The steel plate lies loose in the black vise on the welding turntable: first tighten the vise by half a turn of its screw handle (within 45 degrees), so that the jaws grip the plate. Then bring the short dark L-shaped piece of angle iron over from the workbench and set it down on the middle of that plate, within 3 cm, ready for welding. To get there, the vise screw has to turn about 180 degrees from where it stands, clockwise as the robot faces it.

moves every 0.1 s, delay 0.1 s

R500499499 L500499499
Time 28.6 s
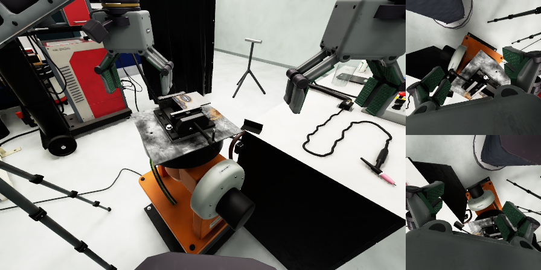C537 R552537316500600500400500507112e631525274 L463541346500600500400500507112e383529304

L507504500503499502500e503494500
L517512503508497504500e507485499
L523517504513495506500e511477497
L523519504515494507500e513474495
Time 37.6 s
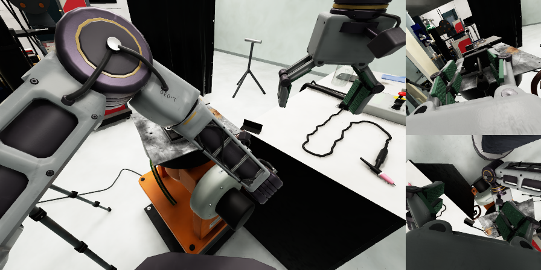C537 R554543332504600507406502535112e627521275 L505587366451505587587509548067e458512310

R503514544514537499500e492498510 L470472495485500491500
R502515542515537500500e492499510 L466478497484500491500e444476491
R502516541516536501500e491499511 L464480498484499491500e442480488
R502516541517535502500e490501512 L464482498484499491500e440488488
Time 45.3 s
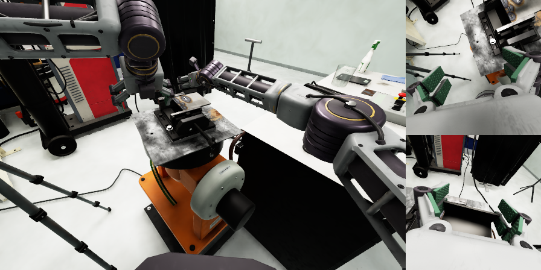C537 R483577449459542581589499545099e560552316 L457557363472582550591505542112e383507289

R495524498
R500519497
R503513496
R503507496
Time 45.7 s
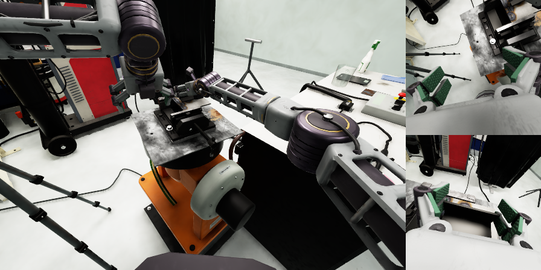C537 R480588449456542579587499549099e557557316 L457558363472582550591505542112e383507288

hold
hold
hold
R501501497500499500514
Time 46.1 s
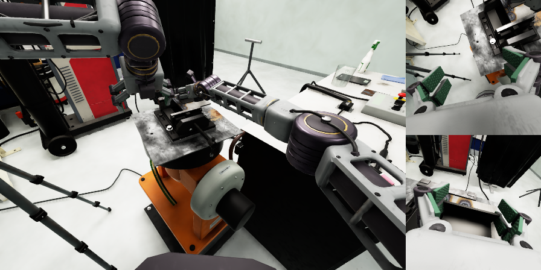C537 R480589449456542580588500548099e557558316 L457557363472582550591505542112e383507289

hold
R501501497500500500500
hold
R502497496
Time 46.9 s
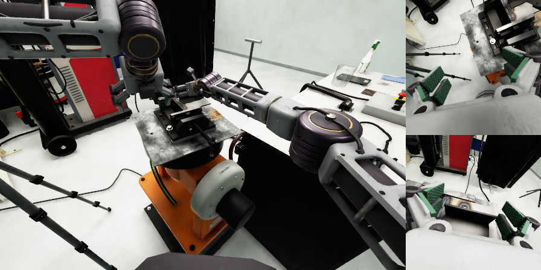C537 R480582448456542579587500549112e561552316 L457558363472582550591505542112e383507288

R508453479
R510463473e529474495
R510472472
R509477474
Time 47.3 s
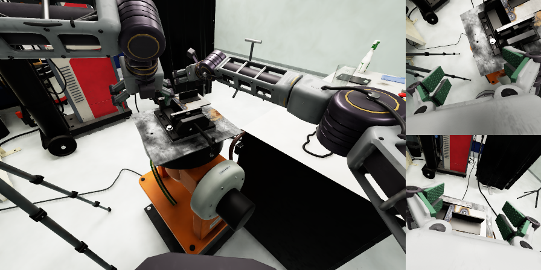C537 R483563439456542580587499549112e574540314 L457557363473582550591505542112e382507289

R506486483
hold
hold
hold
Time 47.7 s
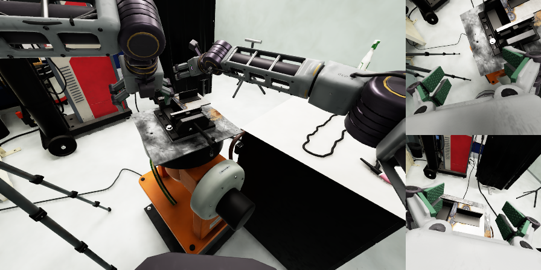C537 R485559434456542579587500549112e578537313 L457557363472582550591505542112e382507289

hold
hold
hold
hold
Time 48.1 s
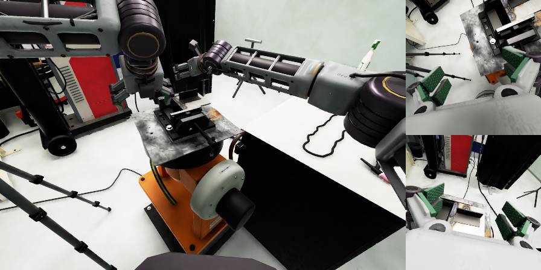C537 R485559434456542579587500549112e578537313 L457557363472582550591505542112e382507289

hold
hold
hold
hold
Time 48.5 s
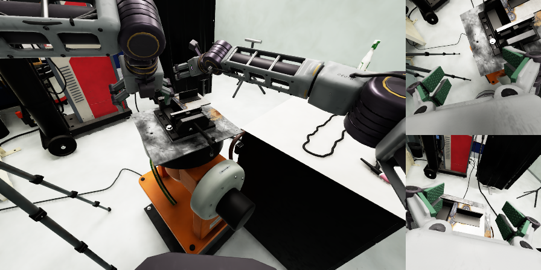C537 R485559434456542579587500549112e578537313 L457557363472582550591505542112e382507289

hold
hold
hold
hold
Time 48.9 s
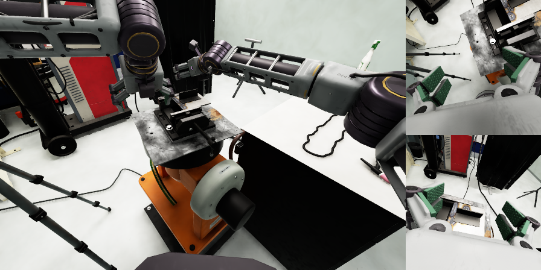C537 R485559434456542579587500549112e578537313 L457557363472582550591505542112e382507289

done
